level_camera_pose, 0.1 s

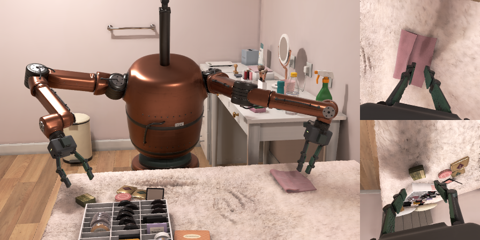R -399 715 1593, 51 67 -54, 73 0 69, 89. L 520 746 1754, -31 95 -5, 94 31 13, 29. Camera 807, 0 29 96, 100 1 0
R400679648551567446573500569089 L630686688469595495594531513029

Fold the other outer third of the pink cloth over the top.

L633690689487599498598513514025
